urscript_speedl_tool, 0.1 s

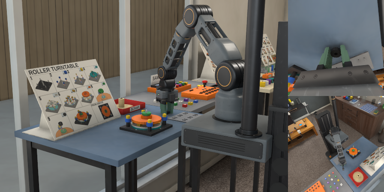R 111 480 1843, 0 100 -1, 85 0 52, 27. Base. Camera 496, 0 22 98, 100 0 0

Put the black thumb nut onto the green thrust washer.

speedl(in_tool([-0.001, -0.003, -0.045, 0.00, 0.00, 0.00]), a=5)
rq_move(255)
set_base([0.000, 0.000, 0.00])
